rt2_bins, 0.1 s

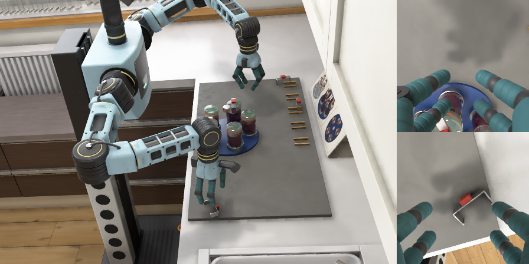R 350 -399 74, 0 0 -100, -31 -95 0, 63, tips 19 -40 132, 19 39 131, -19 40 131, -19 -40 131. L 478 89 142, 0 -1 -100, 93 -38 0, 26, tips 18 21 132, 19 -21 131, -19 -21 131, -19 21 131. Base. Camera 456 -1433 1064, -10 80 -59, 99 5 -9

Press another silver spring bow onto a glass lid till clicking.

0 129 128 129 128 128 143 84 128 126 128 128 130 128 128 129 128 128 127 128 137 141 125 127 127 114 194 128 128 128 128 128 128 128 128 128 128 128 128 128 128 128
